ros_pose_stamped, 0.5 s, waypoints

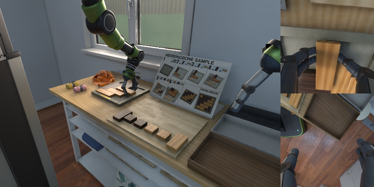R 659 -69 1074, 0 0 -100, 100 0 0, 126, tips 0 -75 146, 12 74 147, -12 74 147. L 251 574 822, 0 3 -100, -62 -79 -2, 41, tips 0 30 145, 12 -29 146, -12 -29 146. Base. Camera 384 -430 1269, -6 91 -42, 100 6 -1
right_pose: {position: {x: 0.6588, y: -0.0689, z: 1.0739}, orientation: {x: -0.707, y: -0.707, z: 0.002, w: 0.001}}
right_gripper: {position: 0.1261}
right_thumb: {thumb_x: 0.0000, thumb_y: -0.0749, thumb_z: 0.1456}
right_index: {index_x: 0.0115, index_y: 0.0736, index_z: 0.1467}
right_middle: {middle_x: -0.0115, middle_y: 0.0736, middle_z: 0.1467}
left_pose: {position: {x: 0.2510, y: 0.5737, z: 0.8219}, orientation: {x: -0.945, y: 0.327, z: 0.007, w: 0.015}}
left_gripper: {position: 0.0415}
left_thumb: {thumb_x: 0.0000, thumb_y: 0.0295, thumb_z: 0.1446}
left_index: {index_x: 0.0115, index_y: -0.0291, index_z: 0.1464}
left_middle: {middle_x: -0.0115, middle_y: -0.0290, middle_z: 0.1462}
base: {forward: 0.0000, left: 0.0000, turn_left: 0.000}

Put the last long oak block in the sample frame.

right_pose: {position: {x: 0.6587, y: -0.0688, z: 1.0740}, orientation: {x: -0.707, y: -0.707, z: 0.002, w: 0.001}}
left_pose: {position: {x: 0.2517, y: 0.5741, z: 0.8127}, orientation: {x: -0.945, y: 0.327, z: 0.007, w: 0.016}}
left_gripper: {position: 0.0269}
left_thumb: {thumb_x: 0.0000, thumb_y: 0.0081, thumb_z: 0.1379}
left_index: {index_x: 0.0115, index_y: -0.0113, index_z: 0.1415}
left_middle: {middle_x: -0.0115, middle_y: -0.0122, middle_z: 0.1413}
base: {forward: 0.0000, left: -0.0001, turn_left: 0.000}
